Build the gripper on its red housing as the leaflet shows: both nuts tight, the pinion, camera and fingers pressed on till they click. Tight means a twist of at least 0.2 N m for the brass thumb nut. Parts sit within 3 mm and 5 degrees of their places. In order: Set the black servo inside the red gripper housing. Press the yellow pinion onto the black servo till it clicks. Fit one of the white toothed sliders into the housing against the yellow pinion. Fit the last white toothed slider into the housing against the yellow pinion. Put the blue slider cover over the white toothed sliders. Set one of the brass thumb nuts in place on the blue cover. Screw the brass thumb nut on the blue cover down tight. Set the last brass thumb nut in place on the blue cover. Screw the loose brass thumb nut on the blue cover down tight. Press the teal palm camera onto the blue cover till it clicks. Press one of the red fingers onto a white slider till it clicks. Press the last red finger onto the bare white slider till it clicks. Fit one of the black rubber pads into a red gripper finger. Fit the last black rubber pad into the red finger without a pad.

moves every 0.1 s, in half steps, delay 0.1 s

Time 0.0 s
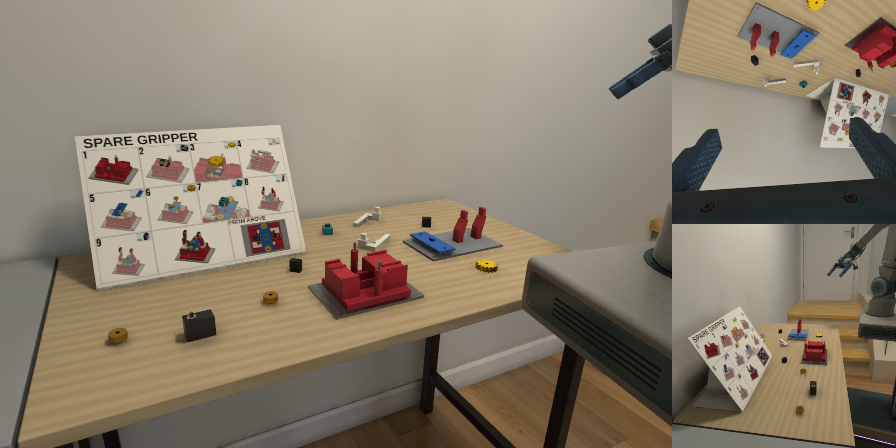C520 R628522465433567533453497412110e629439379

hold
B499500503
B497500511
B495500524
B492500538
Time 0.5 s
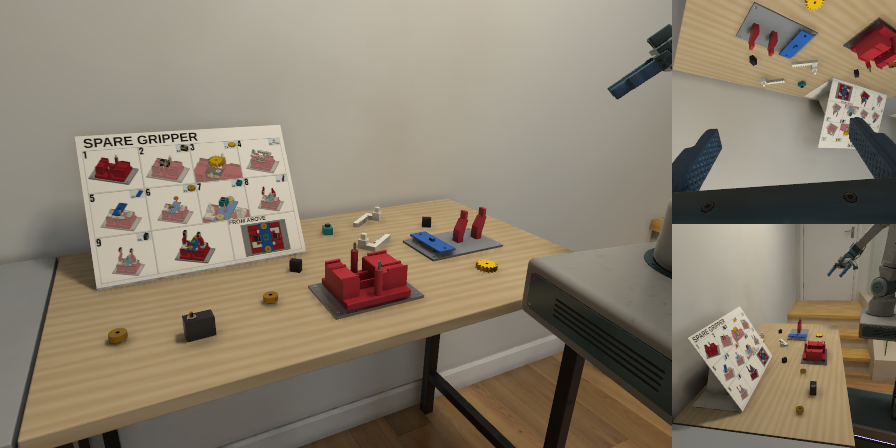C520 R627522464433567532455497411110e629439378

R498500499 B490500550
B487499559
B485499568
B483499574
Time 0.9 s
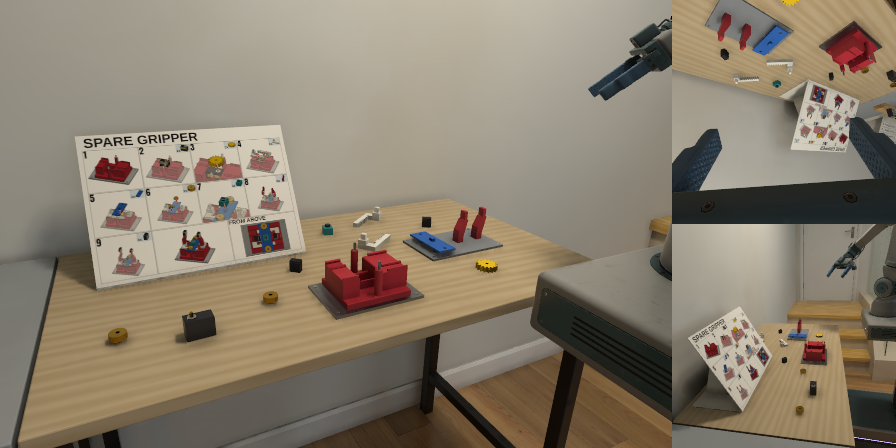C520 R616522458429567522468497405110e630439374

R500500500 B483499579
B482498584
B481498586
B481498586
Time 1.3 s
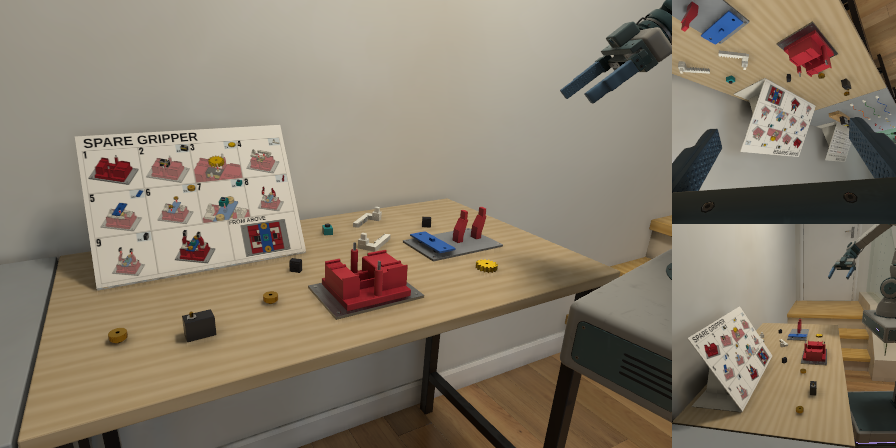C520 R600522445426567506490497401110e633439366

B482498582
R500500500 B483498579
B484499573
B485499565
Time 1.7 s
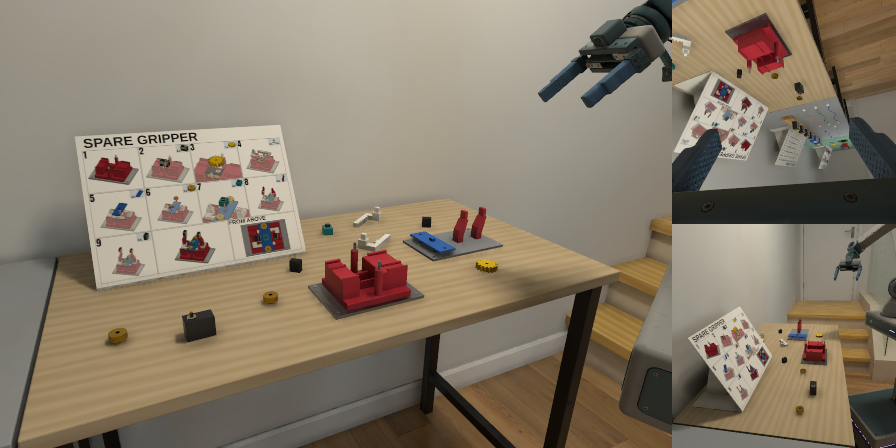C520 R588522428427567489513497401110e637439359

B487499556
B490499546
B493499534
R500500503 B495499522
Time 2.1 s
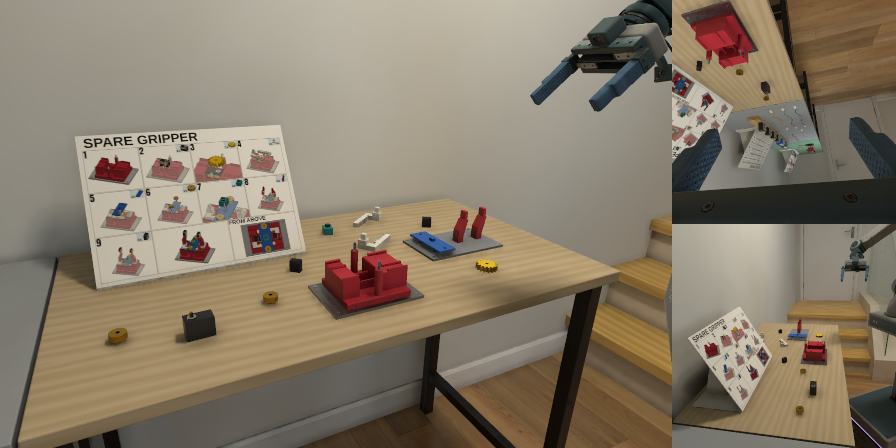C520 R583522416429567479526497404110e642439354

B498500511
B507500503
R499500502 B522499500
B539499500
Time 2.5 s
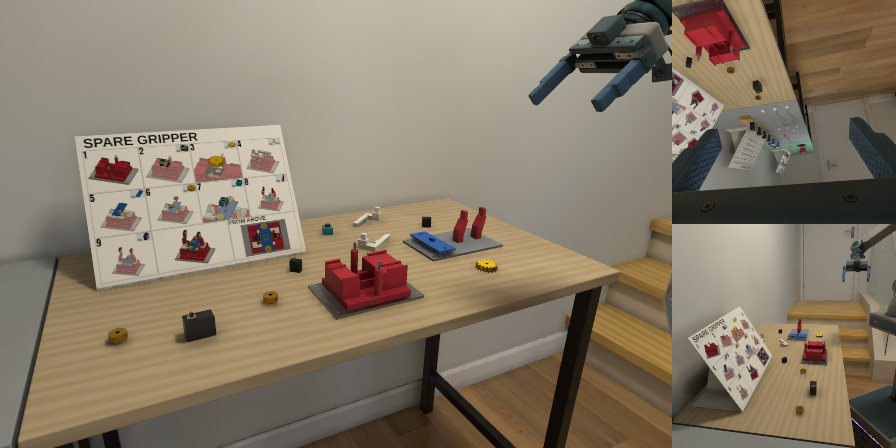C520 R581521414430567476530497405110e642439354

B552500502
B558500505
B557500503
B550500502
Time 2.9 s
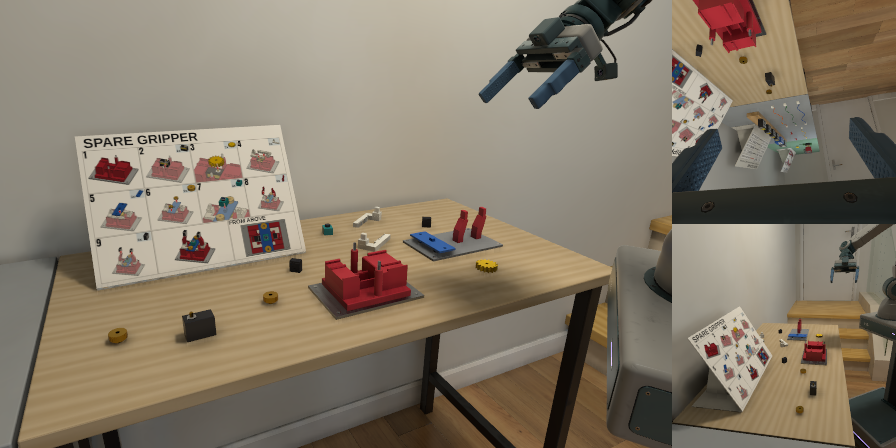C520 R562522425430567476530497405110e626439363

B537500501
B520500501
hold
hold
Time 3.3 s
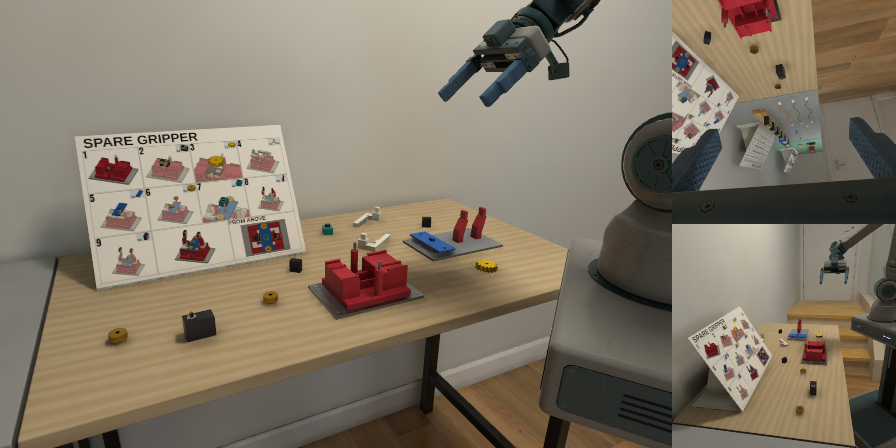C520 R550522431430567476530497405110e612439371

hold
hold
hold
hold
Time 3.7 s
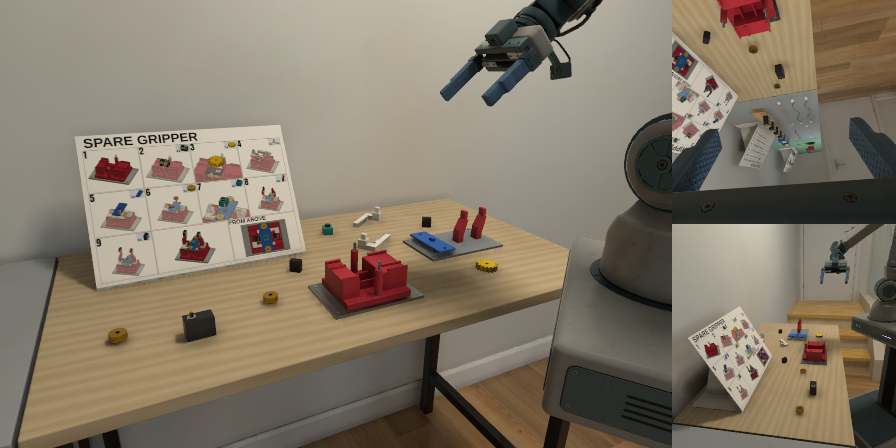C520 R551522430430567476530497405110e613439371

hold
hold
hold
R478506493501500498460
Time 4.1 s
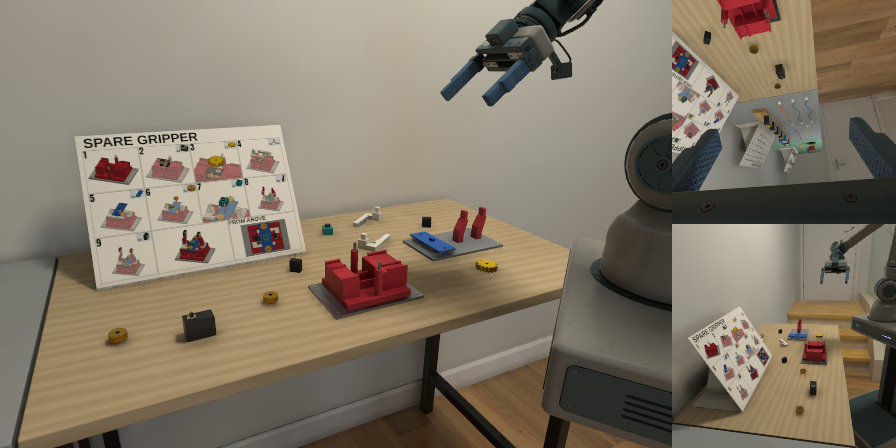C520 R551522431430567476530497405110e613439371

R452512487504500495460
R422524477509498484460
R404534471516498472471
R394542471527502460500
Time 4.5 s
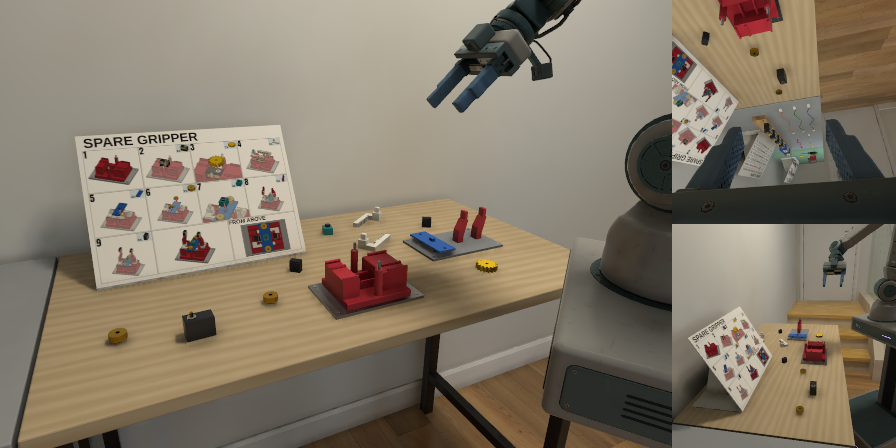C520 R540525428435573478530499405055e612439371

R392544474536504455500
R398542476540504457500
R402538477538502463500
R401538475532502474500
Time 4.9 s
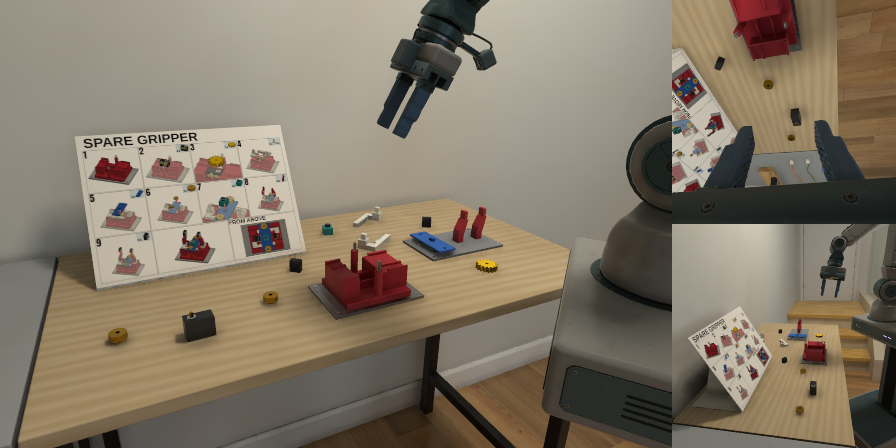C520 R520534423460592498531511405051e606438376

R393542472524500485500
R387548470512498494500
R384552468504496501500
R385556466499494504500
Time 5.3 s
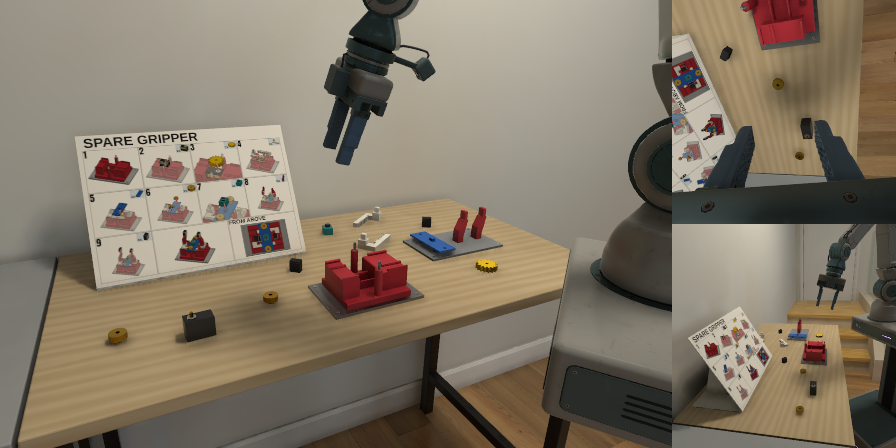C520 R498543417470595510533520408051e591440391

R388558466498494506500
R392564467495494504500e393548532
R395568466491494498500e388556519
R401576468490492490500e383568512
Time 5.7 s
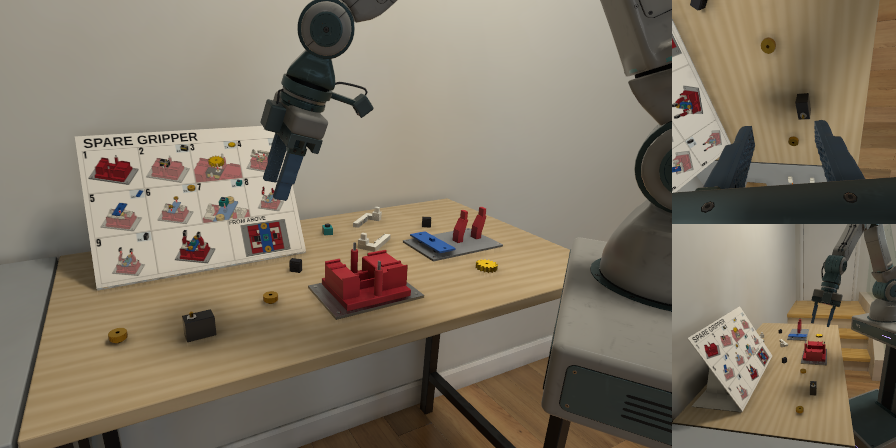C520 R476555410468594506537519409051e571448402

R407582470490492480500e378584516
R418590473492494471500e376600515
R425596476496494465500e375616506
R438604479500494467500e388622493
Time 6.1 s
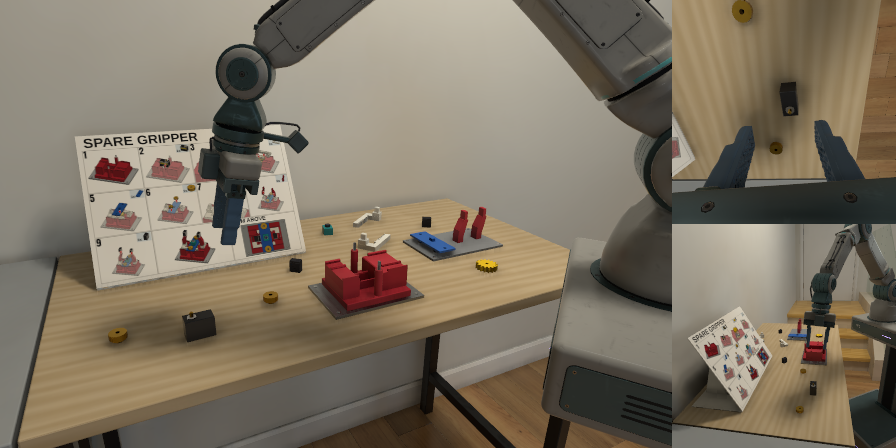C520 R458572404483598499543506410051e547465405

R450610483502496474500e405620486
R468598489505498484500e434596485
R484576495503498492500
R494546498
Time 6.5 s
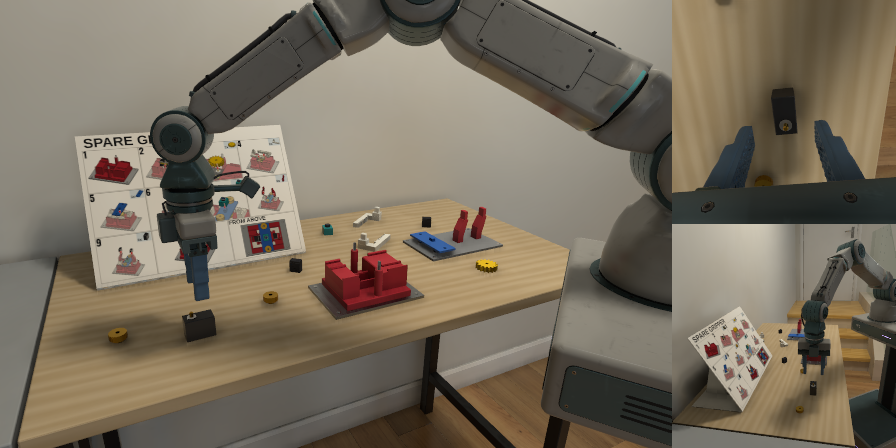C520 R449590401499600499546500411051e527488403

hold
hold
R502498501
hold
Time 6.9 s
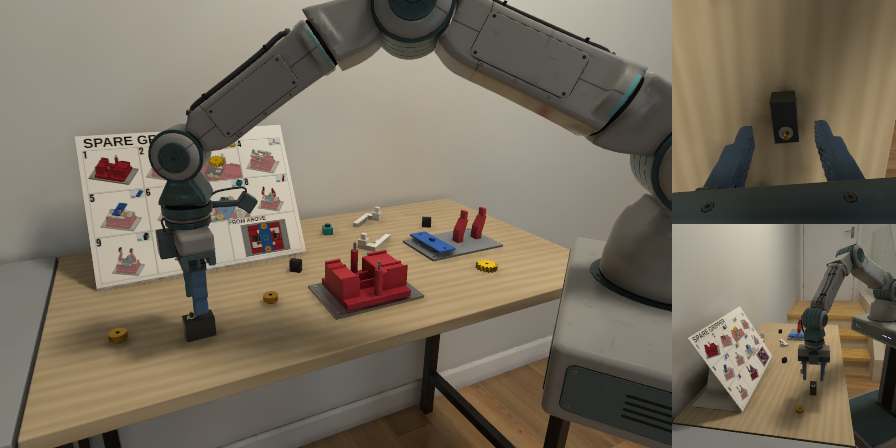C520 R449596401500600500546500411051e525492403

R502504501
R500514500501500498500
R501526498
R501536498
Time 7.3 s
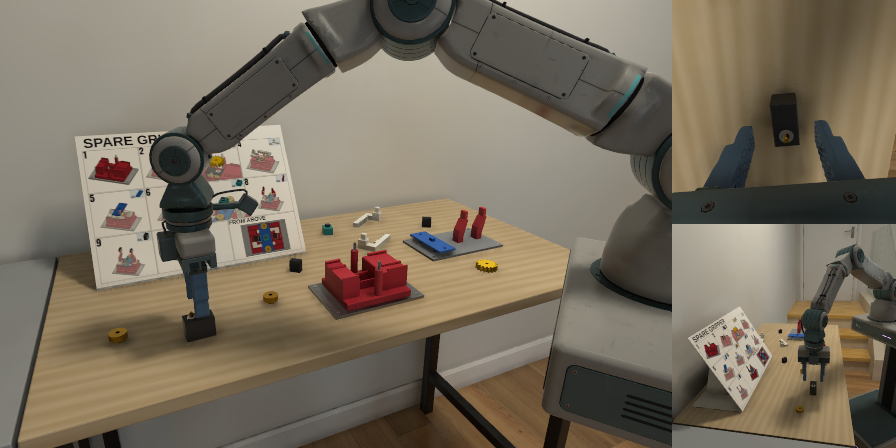C520 R449598401500600500546500411051e524493403

R501536498
R500532500
R500522500
R500512500
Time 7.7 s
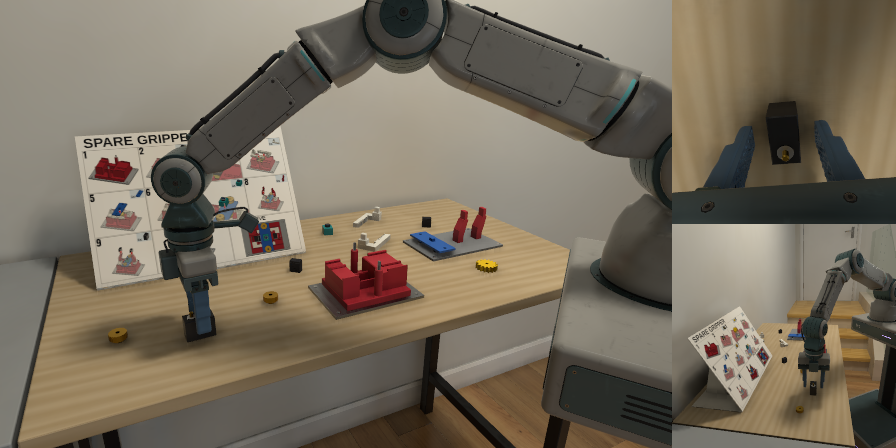C520 R449605401501600500546500411051e522497403

hold
hold
R500500500500500500460
R500500500500500500460
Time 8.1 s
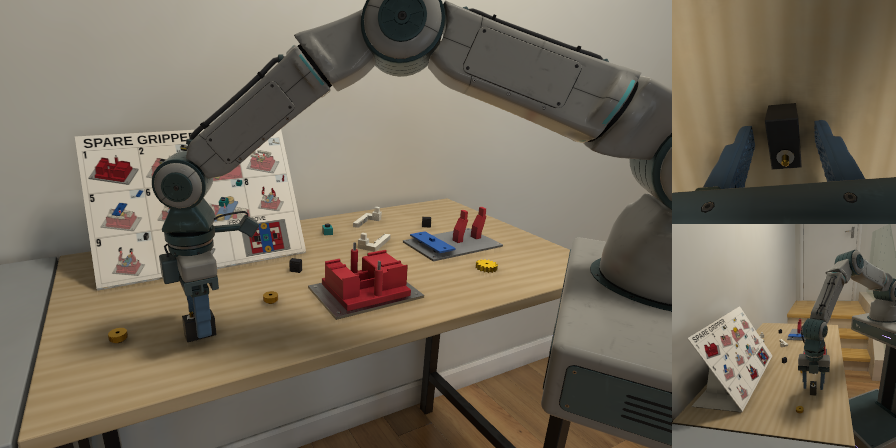C520 R449606401500600500546500411050e522498403

R500500500500500500463
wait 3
R503480502500490500500
R511460506500480500500
R520446513501460506500
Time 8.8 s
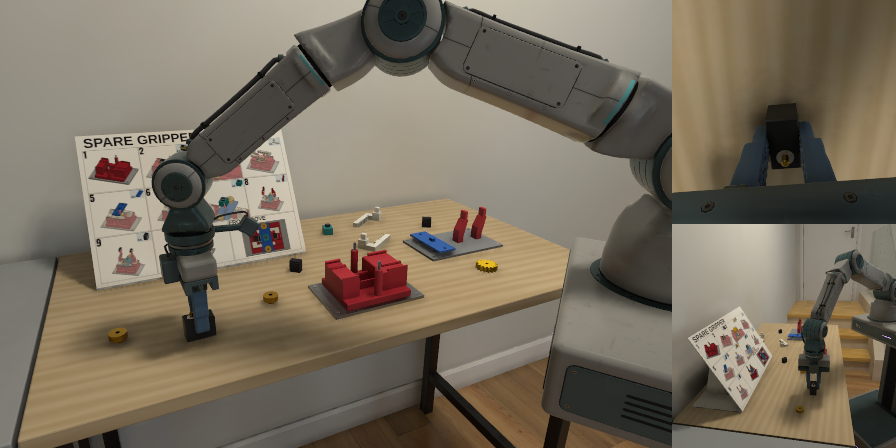C520 R449605401501600500548500412024e522497403

R531450518503444510500e540440533
R535458524506432515500e550434537
R536466525510430520500e555434534
R538472526514432525500e557434528
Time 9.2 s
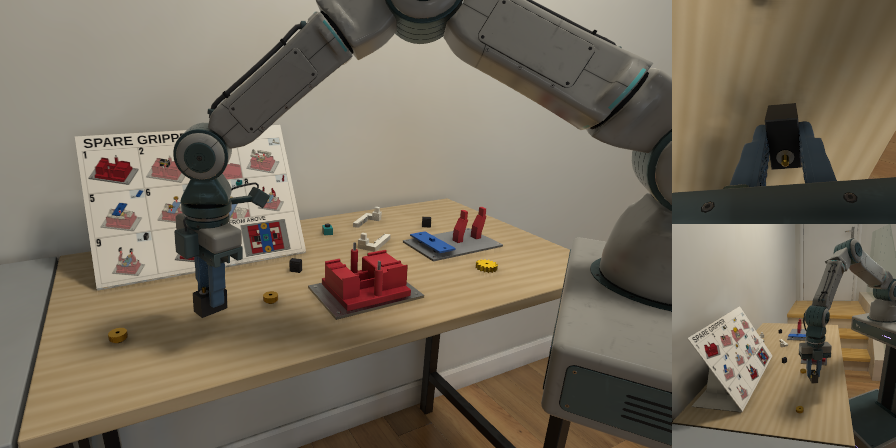C520 R454595404494600502575506434024e530486408

R538474526516434525500e557438521
R540476527521434526500e553442510
R541478526523434522500e550448500
R545482526525434514500e545458504
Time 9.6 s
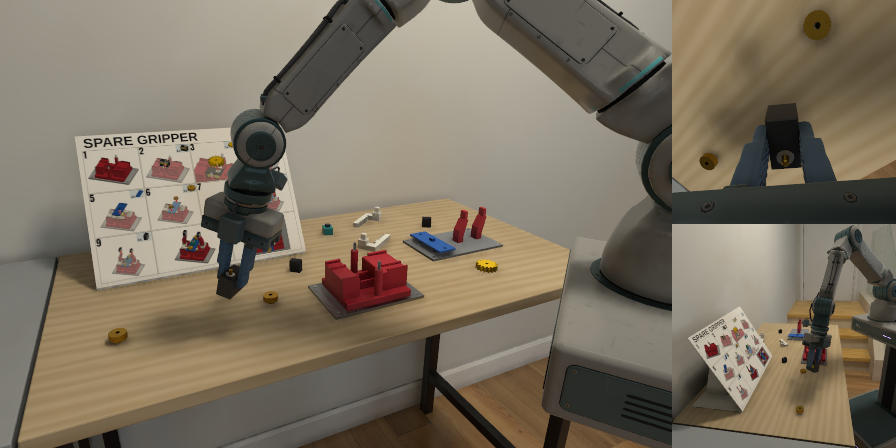C520 R462590409474597506594526478024e541473412

R547484528528434503500e540468513
R550486530528434496500
R551488529528432493500
R553488530527432490500
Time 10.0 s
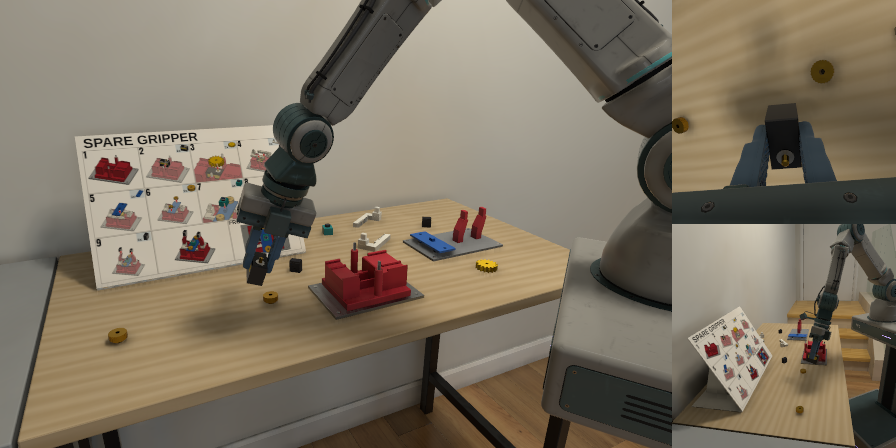C520 R471586415466594509591530527024e550466414

R553490530526432489500
R553492530525432486500
R556494529524432485500
R555496527517434478500e543506560
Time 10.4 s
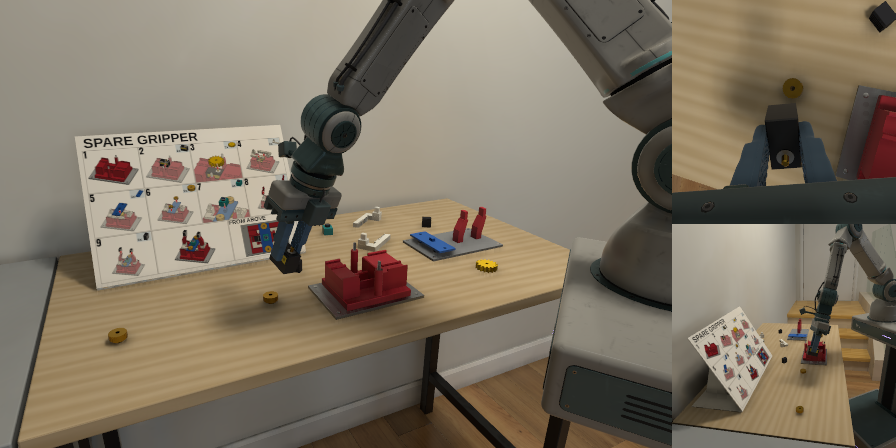C520 R482584420468594510569516571024e558462419

R555498527513434470500e543520572
R555500527508434466500e539528574
R556500525504432468500e535530566
R556500525499432472500
